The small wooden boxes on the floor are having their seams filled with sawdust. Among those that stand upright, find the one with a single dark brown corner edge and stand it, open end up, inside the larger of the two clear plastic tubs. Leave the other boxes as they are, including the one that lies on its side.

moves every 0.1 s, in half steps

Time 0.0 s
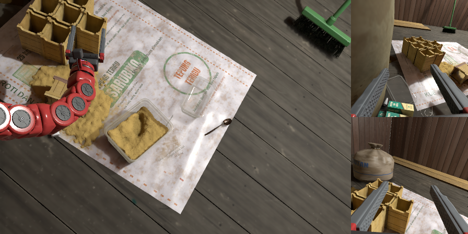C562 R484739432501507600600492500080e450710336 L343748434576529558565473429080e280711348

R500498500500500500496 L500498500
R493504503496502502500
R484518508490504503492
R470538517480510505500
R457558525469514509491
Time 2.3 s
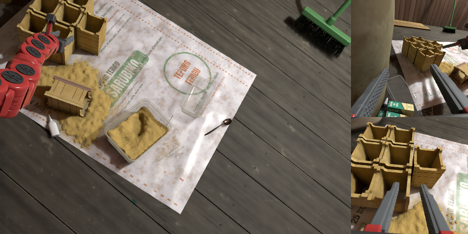C562 R462775449520566572596500473040e451703358 L342748434576529558565473429080e280711348

hold
hold
R503506505
R505518515500502500500
R510540531
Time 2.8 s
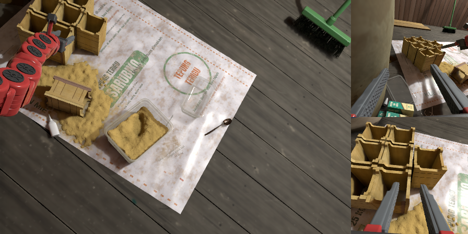C562 R463776450520566572596500473040e451704359 L342748434576529558565473429080e280711348

R513558540
R509564542
R508560534498500501480
R505544524
R503532516
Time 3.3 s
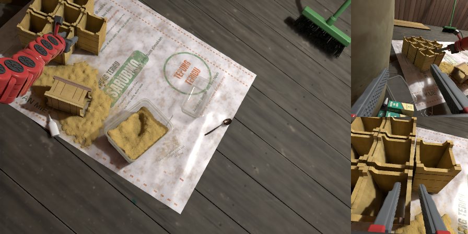C562 R465789459520566572596501473027e447713370 L343748434576529558565473429080e280711348

R502518508
R502506504499502498500
hold
R500498500500500500480
R500498500500500500500
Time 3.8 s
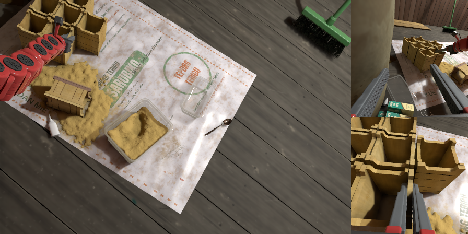C562 R465791460521566572596500472008e446715372 L342748434576529558565473429080e280711348

hold
hold
hold
hold
R501486497
R501466493
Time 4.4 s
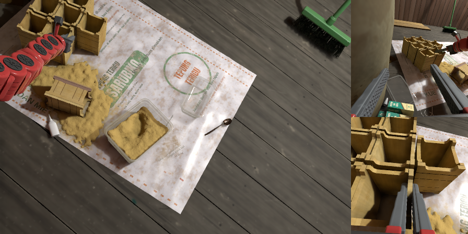C562 R465791460521566572596500472008e446714372 L342748434576529558565473429080e280711348

R503432488502500499500
R503404483
R506402475503500501500
R508412470501502502500e522434458
R511426463501504502500e500466445
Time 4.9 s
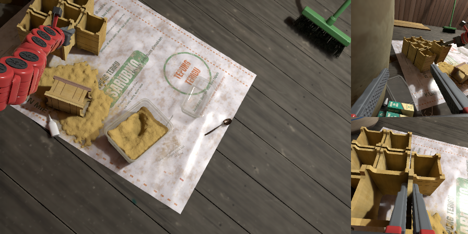C562 R466774455522566572596500471008e453700365 L343748434576529558565473429080e280711348

R527426454501514502500e483486433
R544428439503524501500e473494422
R557440426503536501500e460512422
R562456426503542501500e446534435
R563474427502546499500e440546454
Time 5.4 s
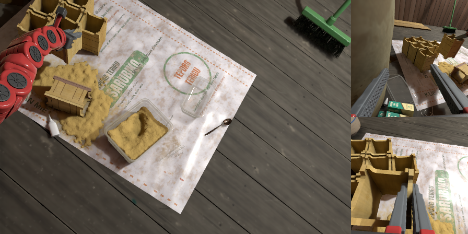C562 R475761442535567566588500453008e447700350 L342748434576529558565473429080e280711348

R563484429502548499500
R563490429502548499500
R561494428502548499500
R559496429502548499500
R559496429502550499500
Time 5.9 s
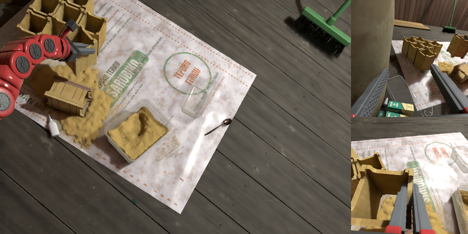C562 R488759427556566550566500425008e437707345 L343748434576529558565473429080e280711348

R558498427500550500500
R557498426500550500500
R557500426500548500500
R557500426502548499500
R556500424500548500500e493518523
